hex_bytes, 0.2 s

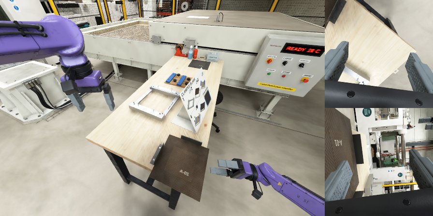R 243 563 228, -99 -3 13, 2 -99 -11, 94. L -230 281 320, 0 100 0, -100 0 -6, 94. Base. Camera 669, 0 67 74, 100 0 0

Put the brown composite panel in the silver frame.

8066BA78E81C66987E000800800800800800800000800800800
